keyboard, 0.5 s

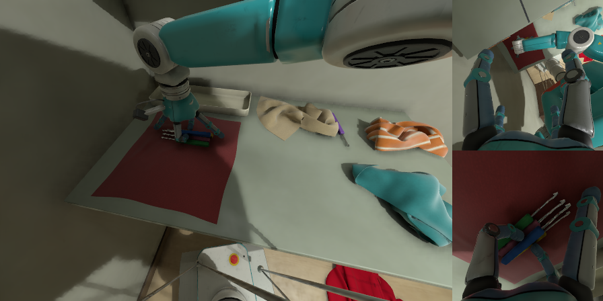R -107 308 300, 0 100 0, 19 0 98, 20, tips 0 -17 111, 94 0 111, 0 17 111, -96 0 109. L -80 -269 258, 0 100 0, 99 0 14, 126, tips 0 73 123, 73 0 123, 0 -73 123, -73 0 123. Base. Head -8 52. Camera 1091, 0 79 61, 100 0 0

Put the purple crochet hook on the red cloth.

R> d1 r14 s1 z3 thumb 0 -2 1 middle 0 2 0
